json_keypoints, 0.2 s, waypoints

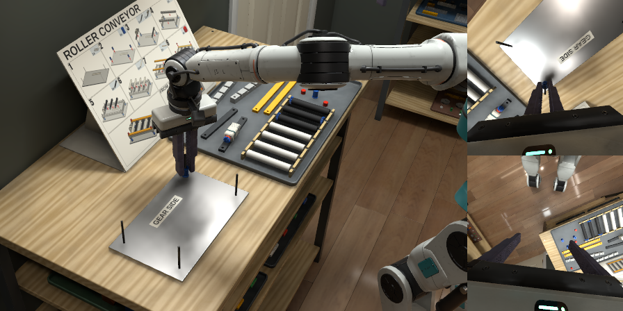R 439 33 1103, 0 0 -100, 0 100 0, 128. L 368 672 852, 0 0 -100, 0 100 0, 15. Base. Camera -530 1118 1732, 65 -41 -64, -51 -86 4
{"right": {"points": [439.4, 32.6, 1222.8, 439.4, -41.3, 1102.8, 439.4, 106.7, 1102.8]}, "left": {"points": [368.1, 672.2, 971.8, 368.2, 689.5, 851.8, 368.2, 654.9, 851.8]}, "base": [0.0, 0.0, 0.000]}

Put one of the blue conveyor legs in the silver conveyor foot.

{"right": {"points": [439.5, 32.9, 1222.7, 439.5, -41.1, 1102.7, 439.5, 106.9, 1102.7]}, "left": {"points": [368.0, 672.4, 971.0, 368.1, 696.1, 851.0, 368.2, 648.5, 851.0]}, "base": [-0.3, 0.0, 0.000]}
